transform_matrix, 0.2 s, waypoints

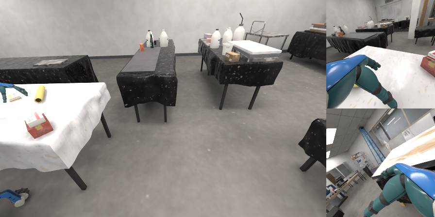R 418 -465 1163, 81 -55 -21, -56 -83 0, 96, tips 15 -12 123, 21 106 124, 4 106 125. L 640 272 893, 11 -52 -85, -98 -20 0, 96, tips 15 12 123, 21 -105 125, 4 -106 125. Base. Camera 954 -1061 1349, 49 65 -58, 78 -63 -4
right matrix: 0.174 -0.560 0.810 0.418 -0.115 -0.829 -0.548 -0.465 0.978 0.002 -0.208 1.163; gripper: 0.096; thumb: 0.015 -0.012 0.123; index: 0.021 0.106 0.124; middle: 0.004 0.106 0.125
left matrix: 0.165 -0.980 0.110 0.640 -0.829 -0.198 -0.523 0.272 0.534 -0.005 -0.845 0.893; gripper: 0.096; thumb: 0.015 0.012 0.123; index: 0.021 -0.105 0.125; middle: 0.004 -0.106 0.125
base: 0.000 0.000 0.000

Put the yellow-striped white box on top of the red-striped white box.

right matrix: 0.174 -0.560 0.810 0.418 -0.116 -0.829 -0.547 -0.465 0.978 0.001 -0.209 1.163
left matrix: 0.172 -0.978 0.114 0.626 -0.828 -0.207 -0.522 0.326 0.534 -0.004 -0.845 0.890; thumb: 0.015 0.013 0.123; index: 0.021 -0.106 0.125
